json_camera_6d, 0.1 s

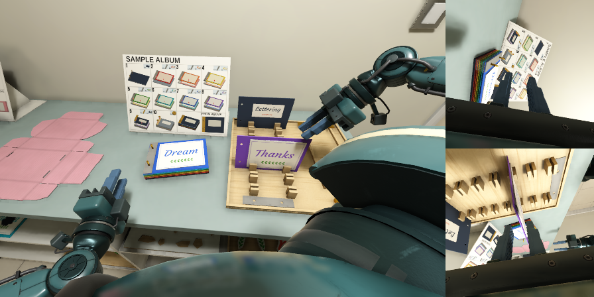R 223 -47 483, -57 54 61, -8 71 -70, 23. L -263 77 454, -13 -62 77, -8 -77 -63, 26. Base. Head -36 44. Camera 486, 0 -72 -69
{"right": {"position": [0.223, -0.047, 0.483], "rotation": [0.815, 0.453, 0.363, -0.081, 0.708, -0.702], "gripper": 0.023}, "left": {"position": [-0.263, 0.077, 0.454], "rotation": [-0.988, 0.149, -0.050, -0.084, -0.771, -0.631], "gripper": 0.026}, "base": [0.000, 0.000, 0.000], "head": [-0.627, 0.768]}

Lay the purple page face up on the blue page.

{"right": {"position": [0.223, -0.026, 0.503], "rotation": [0.815, 0.452, 0.362, -0.081, 0.708, -0.702], "gripper": 0.031}, "left": {"position": [-0.263, 0.077, 0.454], "rotation": [-0.988, 0.149, -0.050, -0.084, -0.771, -0.631], "gripper": 0.026}, "base": [0.000, 0.000, 0.000], "head": [-0.626, 0.768]}
